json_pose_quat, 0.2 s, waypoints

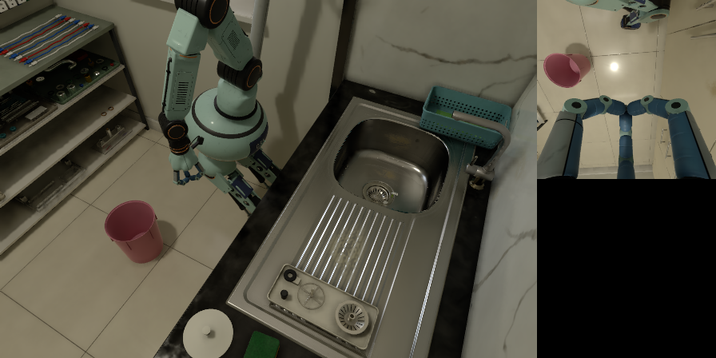R -59 -336 777, 1 0 -100, 83 -56 1, 4, tips 0 -10 132, 9 5 131, -9 4 132. Base. Camera 558 -891 1714, -31 56 -77, 88 47 -1
{"arm": {"position": [-0.059, -0.336, 0.777], "rotation": [0.002, 0.884, 0.467, 0.005], "gripper": 0.004, "thumb": [0.000, -0.010, 0.132], "index": [0.009, 0.005, 0.131], "middle": [-0.009, 0.004, 0.132]}, "base": [0.000, 0.000, 0.000]}

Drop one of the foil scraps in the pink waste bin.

{"arm": {"position": [-0.107, -0.346, 0.745], "rotation": [-0.002, 0.898, 0.440, -0.002], "gripper": 0.000, "thumb": [0.000, -0.008, 0.131], "index": [0.005, 0.003, 0.129], "middle": [-0.004, 0.001, 0.129]}}
